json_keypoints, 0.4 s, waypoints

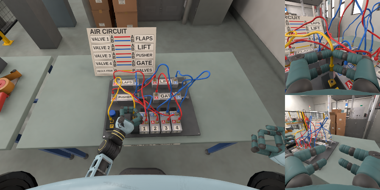R 285 -427 1057, 89 45 -10, 45 -89 -1, 26, tips 19 -21 109, 19 21 109, -19 21 109, -19 -21 109. L 423 32 951, 88 -48 -4, -48 -88 0, 0, tips 19 7 108, 19 -8 109, -19 -12 108, -19 9 106. Base. Head 0 57. Camera 121 -2 1540, 54 0 -84, 0 -100 0
{"right": {"points": [178.1, -480.4, 1068.4, 274.4, -406.2, 1057.0, 295.0, -447.0, 1056.8], "thumb": [18.6, -21.1, 109.1], "index": [18.6, 20.8, 109.2], "middle": [-18.6, 21.5, 109.2], "ring": [-18.6, -21.3, 109.1]}, "left": {"points": [317.3, 88.9, 956.4, 417.9, 23.0, 951.4, 427.5, 40.6, 951.4], "thumb": [18.6, 6.9, 108.4], "index": [18.6, -7.9, 108.8], "middle": [-18.6, -12.2, 107.8], "ring": [-18.6, 8.9, 106.1]}, "base": [0.0, 0.0, 0.000], "head": [0.000, 0.997]}

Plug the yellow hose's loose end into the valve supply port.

{"right": {"points": [178.0, -480.7, 1068.1, 274.4, -406.5, 1056.9, 294.9, -447.3, 1056.7], "index": [18.6, 20.1, 108.8], "middle": [-18.6, 21.3, 109.1], "ring": [-18.6, -21.4, 109.1]}, "left": {"points": [312.6, 90.2, 935.1, 413.2, 24.2, 940.5, 422.7, 41.8, 941.5], "thumb": [18.6, -1.9, 101.8], "index": [18.6, 5.5, 98.0], "middle": [-18.6, -0.6, 99.0], "ring": [-18.6, -0.3, 99.7]}, "base": [0.0, -0.3, 0.000], "head": [-0.002, 0.996]}
